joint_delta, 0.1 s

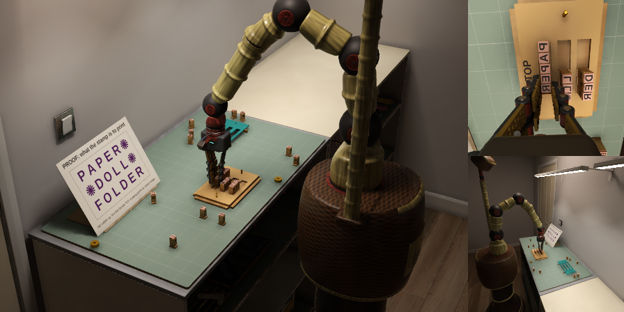R joints -7 7 46 97 0 30 99, 502 61 970, -1 0 -100, -100 2 1, 15. Torso joints 331. Base. Camera -510 1759 2228, 42 -75 -51, -87 -49 0

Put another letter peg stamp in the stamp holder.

R500500500500499499501515 B500500500
